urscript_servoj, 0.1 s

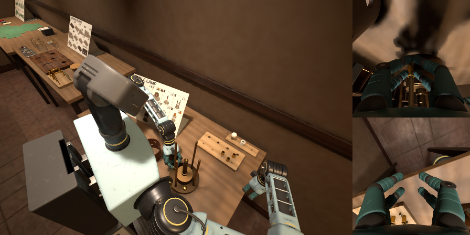R joints 72 61 -85 95 -99 80 44, 485 -314 73, 0 0 -100, -99 15 0, 29, tips 18 -23 131, 19 22 131, -19 23 131, -19 -22 131. L joints 74 46 -109 130 -111 51 73, 276 32 40, -10 -41 -91, 97 -23 0, 0, tips 18 10 129, 19 -4 128, -19 -13 130, -19 13 131. Torso joints 671. Base. Camera 22 -312 857, 42 55 -72, 81 -59 2
servoj([1.2614, 1.0605, -1.4914, 1.6591, -1.7365, 1.3912, 0.7616]) # right
rq_move(189) # right
set_thumb([0.018, -0.023, 0.131]) # right
set_index([0.019, 0.022, 0.131]) # right
set_middle([-0.019, 0.023, 0.131]) # right
set_ring([-0.019, -0.022, 0.131]) # right
servoj([1.3000, 0.7951, -1.9069, 2.2645, -1.9423, 0.8819, 1.2733]) # left
rq_move(255) # left
set_thumb([0.018, 0.010, 0.129]) # left
set_index([0.019, -0.004, 0.128]) # left
set_middle([-0.019, -0.013, 0.130]) # left
set_ring([-0.019, 0.013, 0.131]) # left
set_torso([0.671])
set_base([0.000, 0.000, 0.0000])

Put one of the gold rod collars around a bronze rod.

servoj([1.2809, 0.9204, -1.5031, 1.6066, -1.7520, 1.4105, 0.3963]) # right
rq_move(188) # right
set_index([0.019, 0.023, 0.131]) # right
servoj([1.3121, 0.8115, -1.9015, 2.2766, -1.9271, 0.8871, 1.2619]) # left
rq_move(203) # left
set_thumb([0.019, 0.020, 0.131]) # left
set_index([0.019, -0.020, 0.131]) # left
set_middle([-0.019, -0.020, 0.131]) # left
set_ring([-0.019, 0.020, 0.131]) # left
set_base([0.000, 0.000, -0.0002])
